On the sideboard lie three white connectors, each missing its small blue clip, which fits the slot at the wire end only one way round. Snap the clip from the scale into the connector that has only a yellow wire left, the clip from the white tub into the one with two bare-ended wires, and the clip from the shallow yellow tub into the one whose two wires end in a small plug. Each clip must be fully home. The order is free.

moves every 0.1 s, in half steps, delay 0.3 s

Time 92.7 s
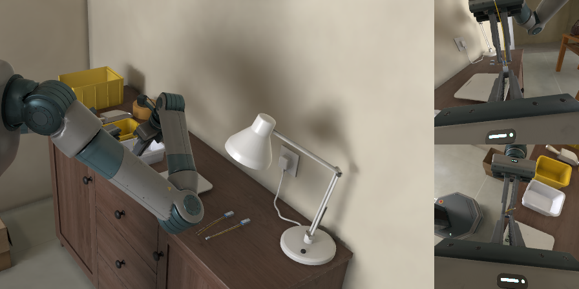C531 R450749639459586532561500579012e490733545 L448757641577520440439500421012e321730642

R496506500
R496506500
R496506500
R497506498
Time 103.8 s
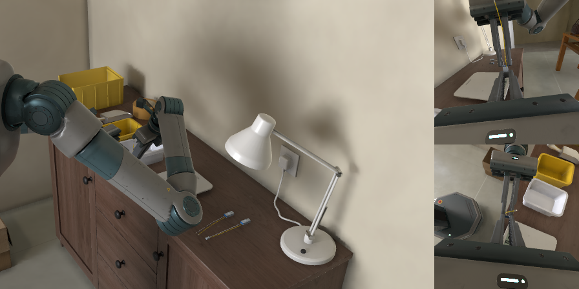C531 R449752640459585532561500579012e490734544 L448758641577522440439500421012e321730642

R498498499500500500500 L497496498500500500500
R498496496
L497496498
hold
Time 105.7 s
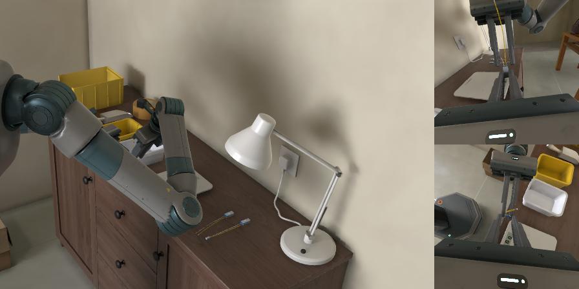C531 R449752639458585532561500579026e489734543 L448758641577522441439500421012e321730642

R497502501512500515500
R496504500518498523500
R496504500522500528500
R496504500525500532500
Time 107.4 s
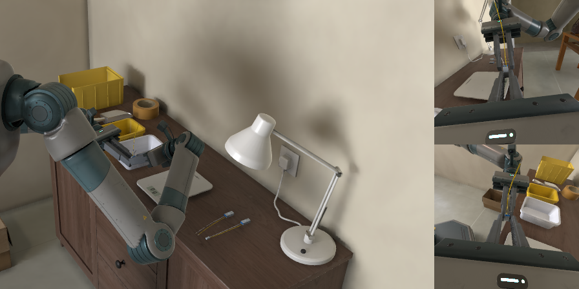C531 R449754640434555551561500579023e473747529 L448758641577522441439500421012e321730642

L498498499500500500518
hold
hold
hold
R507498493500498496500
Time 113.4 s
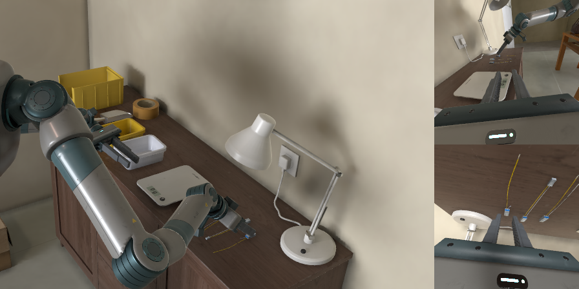C531 R543776587557570543440501580030e471720481 L448758641577522440439500421030e321730642

R438456527
R457470520
hold
R489492502
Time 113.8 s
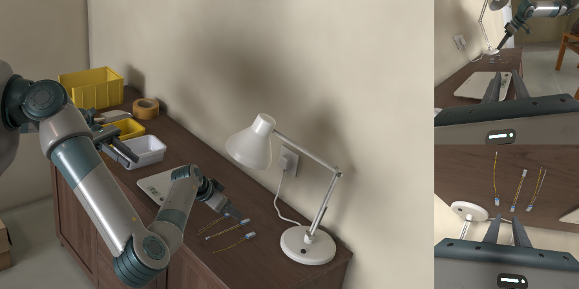C531 R531764592557570542440501580030e472718480 L448758641577522440439500421030e321729642

hold
hold
hold
hold
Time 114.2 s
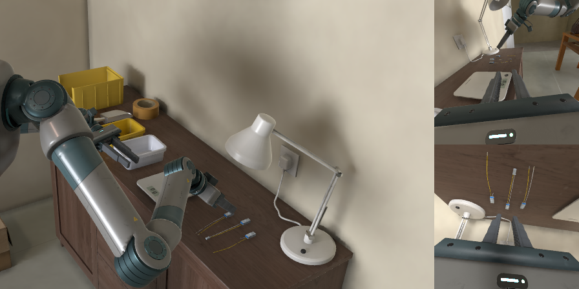C531 R527762593557570542440501580030e473719481 L448758641577522440439500421030e321729642

hold
hold
hold
hold
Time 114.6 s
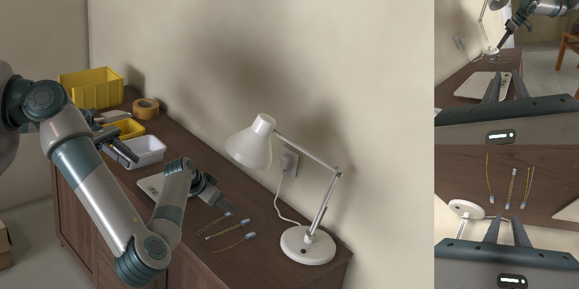C531 R527762594557570542440501580030e473719481 L448758641577522440439500421030e321729642

hold
hold
hold
hold
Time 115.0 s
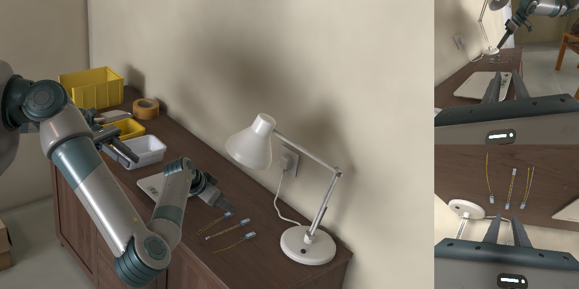C531 R527762593557570542440501580030e473719481 L448758641577522440439500421030e321729642

done
